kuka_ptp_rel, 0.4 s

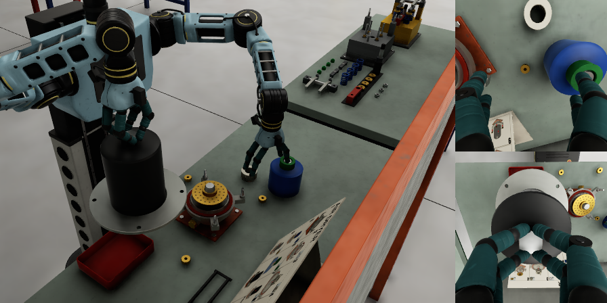R joints 133 56 -101 100 -62 110 137, 419 -261 448, 0 0 -100, 1 100 0, 3, tips 19 -9 130, 19 10 128, -19 8 127, -19 -9 127. L joints 98 34 -114 85 -82 71 113, 530 173 145, 1 0 -100, 42 91 1, 112, tips 18 66 131, 19 -66 131, -19 -66 131, -19 66 132. Torso joints 731. Base. Camera 971 -743 953, -43 67 -61, 83 56 3

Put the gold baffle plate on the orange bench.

R: GRIP(0.0)
L: PTP_REL {A1 2.06, A2 -8.57, A3 0.87, A4 5.71, A5 0.61, A6 -0.14, A7 13.72}
